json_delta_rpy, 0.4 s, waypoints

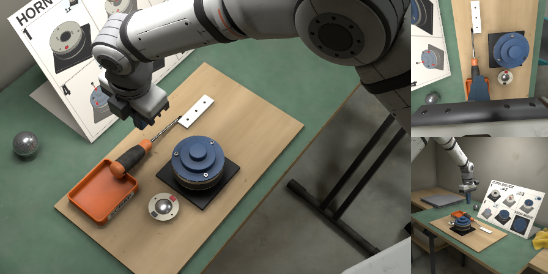R 562 335 161, 5 -6 -100, -90 -43 -2, 0. Camera 0 494 1014, 48 -24 -84, -45 -89 1

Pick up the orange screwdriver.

{"arm": {"position": {"x": -1.3, "y": 19.2, "z": -26.7}, "rotation": {"roll": -10.9, "pitch": -4.6, "yaw": 0.4}, "grip": 0.36}}
